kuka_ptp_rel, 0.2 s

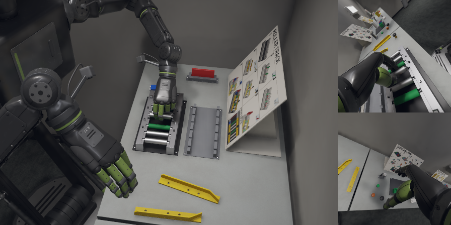R joints 81 49 -48 112 -115 104 -131, 487 -229 373, 0 0 -100, 100 0 0, 96, tips 15 -12 123, 21 106 124, 4 106 125, -13 107 122, -28 104 102. L joints 17 75 -43 116 100 -42 -53, 346 248 63, 3 -10 -99, -33 94 -10, 13, tips 15 -32 124, 24 -61 125, 6 -61 125, -10 -42 56, -22 -42 51. Torso joints 460. Base. Camera 807 -580 991, -33 64 -70, 88 47 1

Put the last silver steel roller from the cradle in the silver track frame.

L: PTP_REL {A1 -0.12, A2 -0.64, A3 -0.26, A4 -0.46, A5 -0.52, A6 0.12, A7 -0.11}
L: GRIP(0.0)
